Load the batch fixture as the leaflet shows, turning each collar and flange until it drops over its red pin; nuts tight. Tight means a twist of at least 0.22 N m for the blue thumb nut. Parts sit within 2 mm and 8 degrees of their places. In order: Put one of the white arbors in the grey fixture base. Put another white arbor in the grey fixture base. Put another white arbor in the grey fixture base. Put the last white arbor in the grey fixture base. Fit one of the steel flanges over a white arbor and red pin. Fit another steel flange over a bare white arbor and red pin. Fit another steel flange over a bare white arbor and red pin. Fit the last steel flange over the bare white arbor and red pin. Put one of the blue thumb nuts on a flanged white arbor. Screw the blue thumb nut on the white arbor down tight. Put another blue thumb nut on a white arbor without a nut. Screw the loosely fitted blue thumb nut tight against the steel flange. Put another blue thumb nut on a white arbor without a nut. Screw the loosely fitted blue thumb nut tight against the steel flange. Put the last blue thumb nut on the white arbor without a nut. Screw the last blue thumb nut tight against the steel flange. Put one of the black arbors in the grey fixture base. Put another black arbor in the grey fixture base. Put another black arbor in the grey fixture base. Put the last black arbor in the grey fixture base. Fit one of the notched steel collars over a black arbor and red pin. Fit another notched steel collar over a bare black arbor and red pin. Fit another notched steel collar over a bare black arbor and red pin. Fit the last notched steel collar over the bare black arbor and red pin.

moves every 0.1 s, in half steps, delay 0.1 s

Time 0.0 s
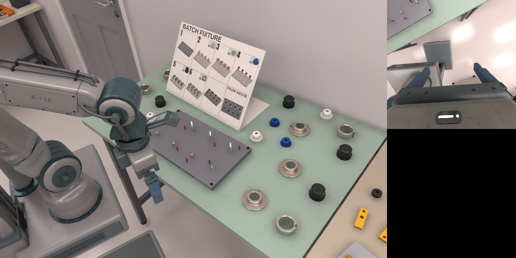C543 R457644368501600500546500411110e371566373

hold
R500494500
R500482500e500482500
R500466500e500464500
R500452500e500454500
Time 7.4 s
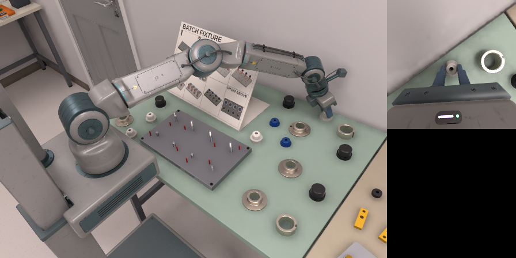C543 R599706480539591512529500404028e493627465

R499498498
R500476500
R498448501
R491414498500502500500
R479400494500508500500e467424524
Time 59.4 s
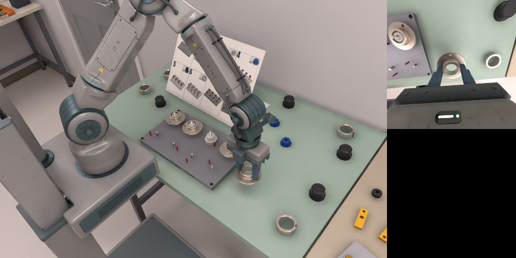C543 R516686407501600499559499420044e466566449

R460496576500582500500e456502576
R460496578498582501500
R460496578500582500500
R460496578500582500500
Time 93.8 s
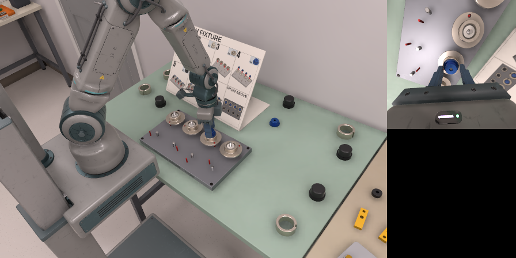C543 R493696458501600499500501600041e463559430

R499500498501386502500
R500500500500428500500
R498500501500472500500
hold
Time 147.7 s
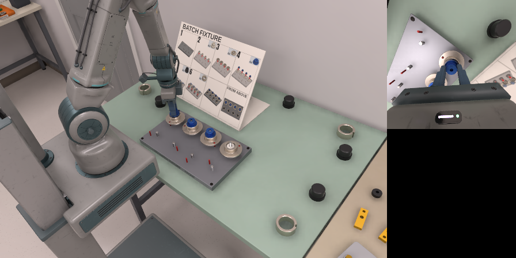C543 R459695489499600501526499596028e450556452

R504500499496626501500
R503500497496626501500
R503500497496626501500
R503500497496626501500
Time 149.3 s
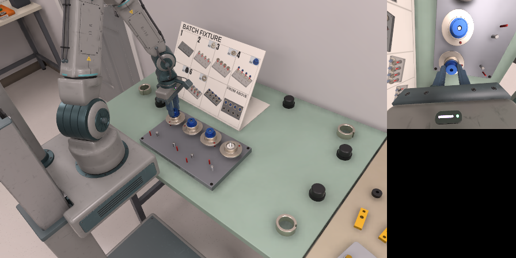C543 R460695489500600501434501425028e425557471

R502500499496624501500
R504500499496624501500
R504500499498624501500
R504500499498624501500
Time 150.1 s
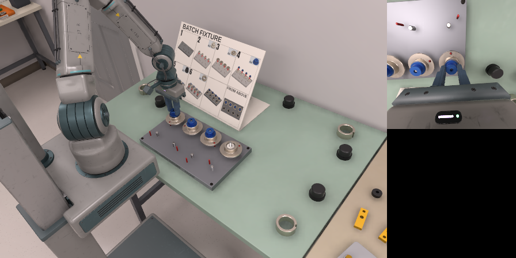C543 R460695489499600501440499580028e409564483

hold
hold
R504500499499498498513
hold
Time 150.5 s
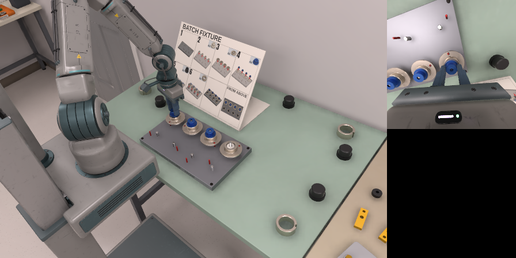C543 R460695489499600501442499581033e409565484

hold
hold
R500500500500492500500
R498500499500450500500e510494493
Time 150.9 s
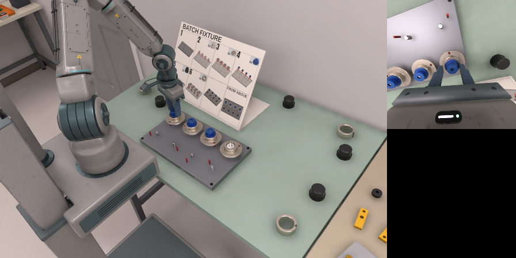C543 R460695489500600501440499580041e409565484

R498500499500404500500
R498500499500382500500
R500500500502378501500
R500500500502376501500
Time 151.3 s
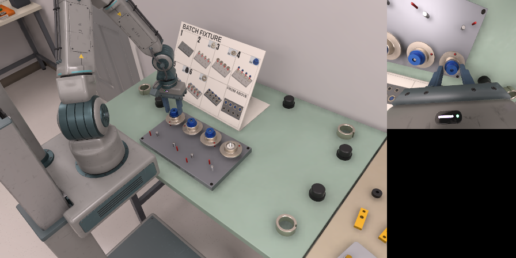C543 R460695488500600500401500515041e415561479

R502500499502376499500
R500498500502376499500
R500498500500378500500
R500500500501378502500
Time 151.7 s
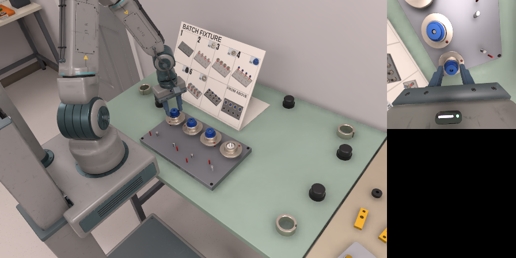C543 R460695488500600500427500432041e423558473

R500500500502376501500
R502500499502376501500
R502500499502378499500
R500500500500378500500
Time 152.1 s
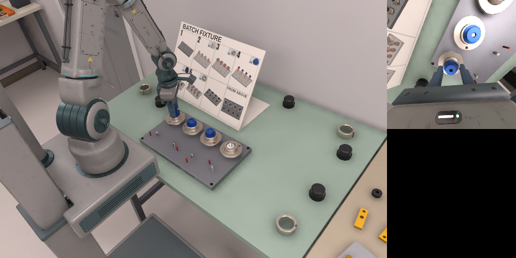C543 R460695489500600501519501402041e431556467

R500500500500378500500
R500500500502378499500
R500500500502378501500
R499500498501378502500
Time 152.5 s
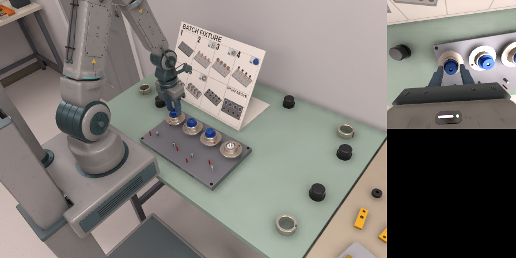C543 R460695489500600501583501444041e437555463

R500500500500378500500
R500500500502378499500
R500500500502378499500
R501500498502378499500
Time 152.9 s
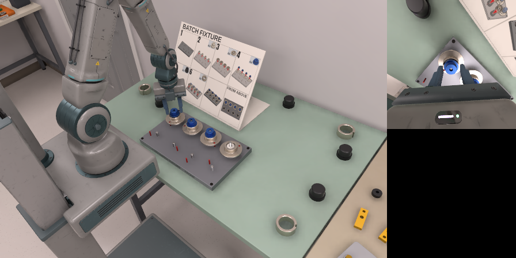C543 R460695488500600500592500540041e443555458

R500500500500376500500
R500500500500376500500
R500500500502378501500
R502500499502378501500e529506477
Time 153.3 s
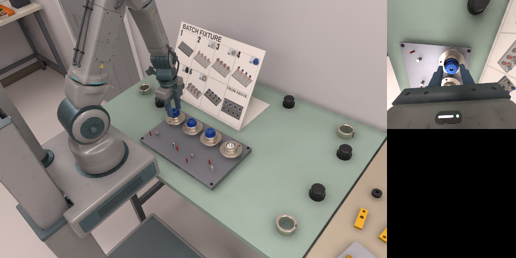C543 R460695488499600501525500597041e450556453

R502500499502378499500
R500500500500378500500
R500500500500386500460
R502500499502428499500
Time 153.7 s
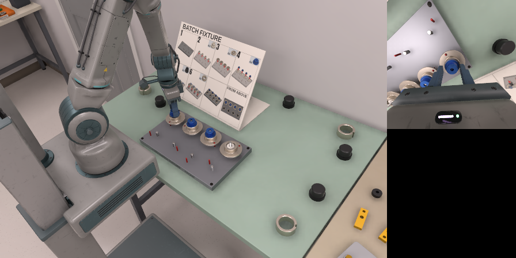C543 R460695489500600501445499583028e456558448

R500500500502472499500
hold
R501500496498510501500
R501500496498552501500
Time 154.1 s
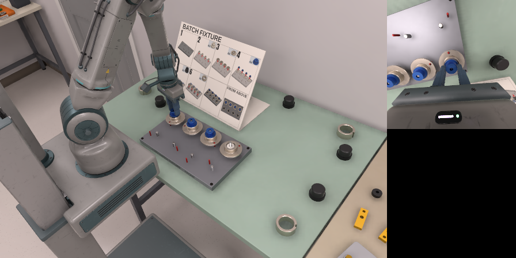C543 R460695489500600501445499583028e457559448

R501500496498598501500
R501500496498622501500
R499500496498626501500
R499500496498626501500
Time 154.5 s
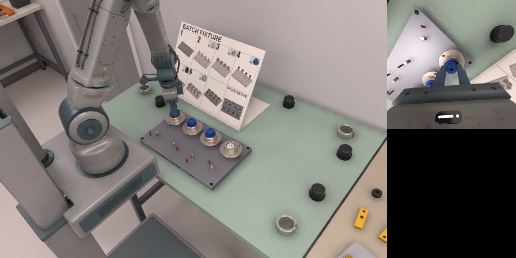C543 R460695489500600501515499599028e451557452

R499500498498626501500
R499500498496626501500
R500500500496624501500
R500500500498622501500
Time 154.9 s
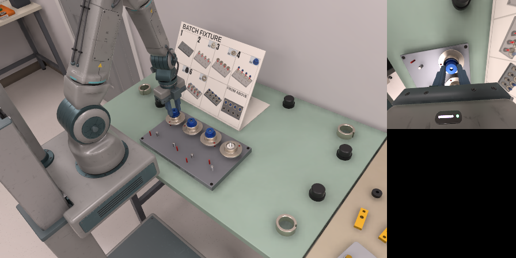C543 R460695488500600501588500548028e444556457

R500500500498622501500
R501500502499624502500
R502500501499624502500
R502500501498624501500
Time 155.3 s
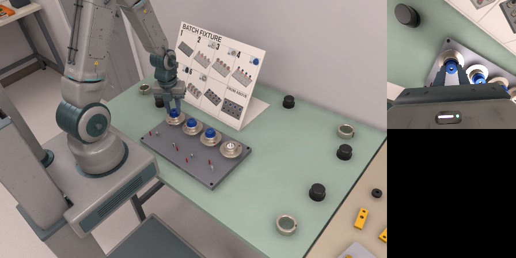C543 R459695488500600500592500462028e438555462

R502500501498622501500
R504500501500622500500
R504500501499624498500
R504500501498624499500
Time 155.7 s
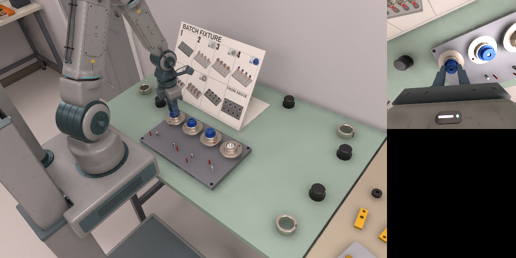C543 R459695489499600500528501404028e432556466

R506500498498624499500
R506500498498624499500
R505500496498624499500e460510533
R505500496496622499500
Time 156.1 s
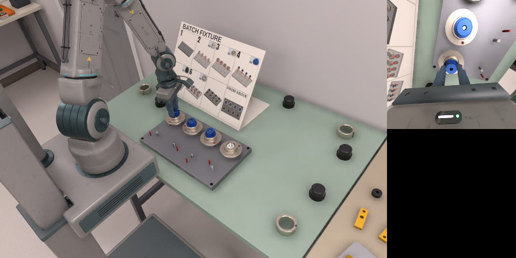C543 R459695489499600501442501419028e426557471

R505500496496622499500
R503500495496624501500
R503500495498624501500
R503500495496622501500
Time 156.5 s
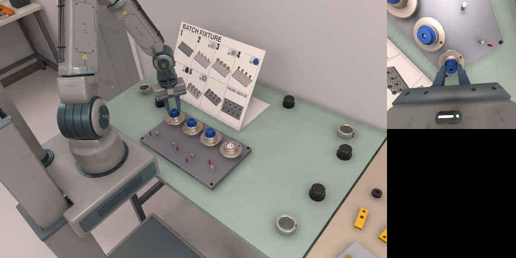C543 R460695489500600501400500495028e418560477

R500500494496622501500
R500500494496624501500
R500500494496616501500
R498500494498574501500
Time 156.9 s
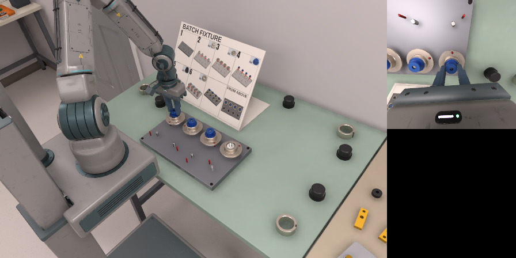C543 R460695489500600501432499573028e410564484

R499500496
hold
hold
R499500496498498501513
hold
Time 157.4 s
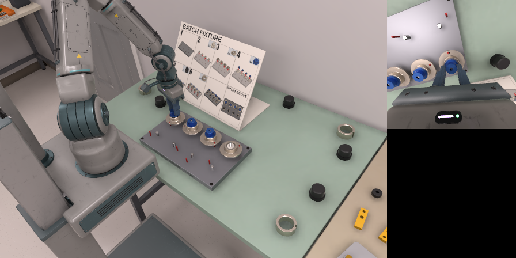C543 R460695489500600501442499581028e408565485

hold
hold
R500500500500474500500
R500500500501426502500
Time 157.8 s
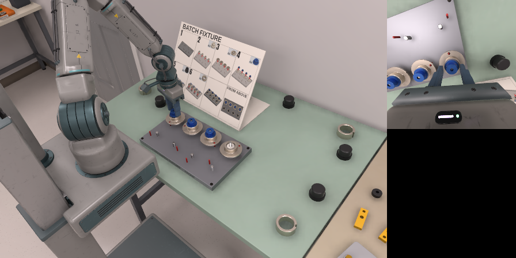C543 R460695489500600500436500577041e409565484

R500500500501390502500
R502500499502378499500
R500500500502376499500
R499500498502376499500
